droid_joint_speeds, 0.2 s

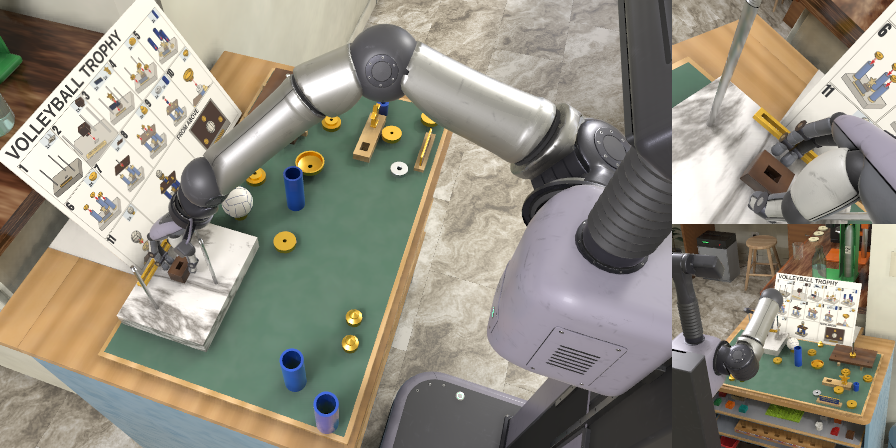R joints 114 3 30 72 -54 -25 54, 610 20 66, -18 21 -96, 98 1 -18, 36, tips 13 15 104, 20 63 105, 5 63 105, -9 34 55. Torso joints 747. Base. Camera 207 372 866, 19 -53 -83, -94 -33 -1

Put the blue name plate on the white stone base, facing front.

[0.22, 0.14, 0.18, 0.09, 0.00, -0.24, -0.07, 0.55, 0.000, 0.000, 0.000, 0.000, 0.000, 0.000, 0.000, 0.000, 0.000, 0.000, 0.000, 0.000, 0.000, 0.000, 0.000, 0.00]
